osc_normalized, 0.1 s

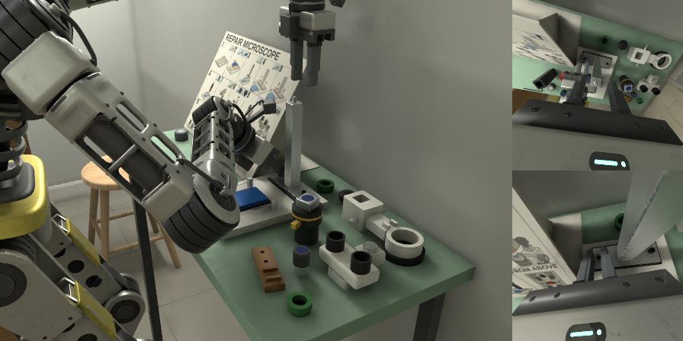R 480 -47 44, 71 9 -70, 14 -99 2, 13. L 505 -91 251, 0 0 -100, 8 -100 0, 40. Base. Camera 78 -847 484, 36 82 -44, 92 -40 -1

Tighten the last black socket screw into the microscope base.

[0.001, -0.004, 0.000, -0.002, -0.002, 0.115, 0.76, 0.000, 0.000, 0.000, 0.000, 0.000, 0.000, 0.28, 0.000, 0.000, 0.000]
